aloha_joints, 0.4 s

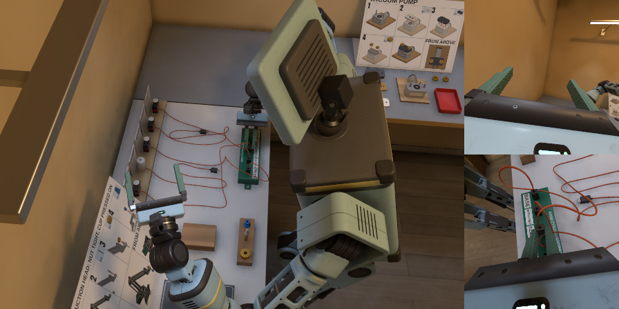R joints 75 92 -98 126 121 -38 -89, 257 -292 61, 0 70 -71, 100 0 0, 15. L joints 53 30 -9 113 113 -45 135, 503 145 468, 31 -89 34, -94 -35 -6, 110. Torso joints 467. Base. Camera 291 833 1462, 2 -61 -79, -100 -7 3
[0.930, 0.517, -0.150, 1.966, 1.978, -0.778, 2.354, 1.00, 1.301, 1.598, -1.716, 2.191, 2.108, -0.659, -1.559, 0.14, 0.467, 0.000, 0.000, 0.000]

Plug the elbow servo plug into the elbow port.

[0.933, 0.516, -0.151, 1.963, 1.977, -0.778, 2.354, 1.00, 1.279, 1.569, -1.730, 2.156, 2.117, -0.634, -1.593, 0.00, 0.467, 0.000, 0.000, 0.000]
